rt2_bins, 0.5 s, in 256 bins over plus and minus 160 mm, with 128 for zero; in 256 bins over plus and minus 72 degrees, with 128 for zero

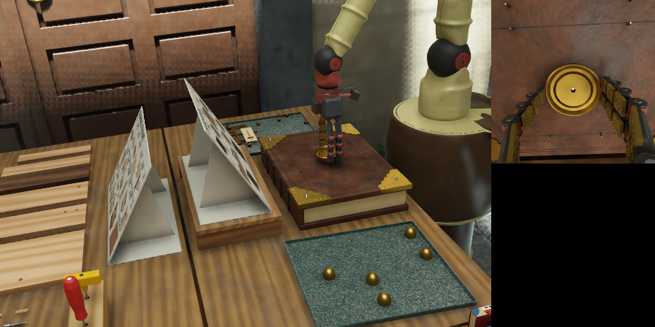R 464 -9 978, 0 0 -100, 21 98 0, 87. Base. Camera 1263 1250 1720, -34 -82 -46, -91 42 -7

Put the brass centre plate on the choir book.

0 127 128 124 128 128 128 98 128 128 128
